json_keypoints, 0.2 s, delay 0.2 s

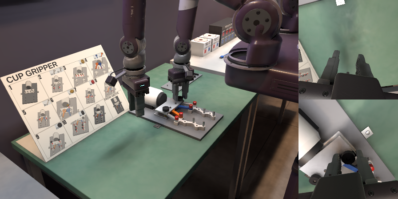R 372 12 64, 0 1 -100, -48 -88 -1, 34. L 374 289 131, 0 0 -100, -92 39 0, 37. Base. Camera -127 858 571, 54 -69 -47, -79 -61 -2
{"right": {"points": [371.2, 11.5, 184.1, 384.7, 35.9, 64.3, 358.7, -11.2, 63.9]}, "left": {"points": [374.3, 289.2, 251.1, 347.9, 300.2, 131.2, 400.1, 278.3, 131.1]}, "base": [0.0, 0.0, 0.000]}

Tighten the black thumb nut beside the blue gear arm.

{"right": {"points": [370.7, 11.6, 183.6, 361.5, 37.3, 63.7, 380.9, -12.8, 63.5]}, "left": {"points": [374.6, 289.0, 251.1, 348.2, 300.1, 131.2, 400.4, 278.2, 131.0]}, "base": [0.1, -0.1, 0.000]}
